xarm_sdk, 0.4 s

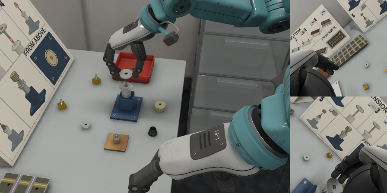R 508 -256 125, 0 0 -100, 100 -8 0, 28, tips 15 26 124, 24 69 126, 6 69 125. L 387 135 228, 0 0 -100, -100 0 0, 96, tips 15 12 123, 21 -106 124, 4 -106 125. Base. Camera 427 378 614, 4 -75 -66, -100 -7 1
right.set_servo_cartesian([508.4, -256.0, 125.2, -179.9, 0.0, 85.2])
right.set_gripper_position(249)
right.move_thumb(15.1, 25.8, 124.3)
right.move_index(23.9, 68.6, 125.6)
right.move_middle(6.0, 69.2, 125.2)
left.set_servo_cartesian([386.8, 135.3, 227.9, 180.0, 0.0, -90.0])
left.set_gripper_position(850)
left.move_thumb(15.1, 12.0, 123.1)
left.move_index(21.2, -105.7, 124.2)
left.move_middle(4.1, -106.2, 125.3)
base.move(0.0, 0.0, 0.0)

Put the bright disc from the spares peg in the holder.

right.set_servo_cartesian([509.0, -256.0, 108.2, -179.9, 0.0, 85.2])
right.set_gripper_position(116)
right.move_thumb(15.8, 31.4, 123.1)
right.move_index(23.6, 66.9, 124.9)
right.move_middle(6.0, 66.3, 124.2)
base.move(0.1, 0.1, 0.0)
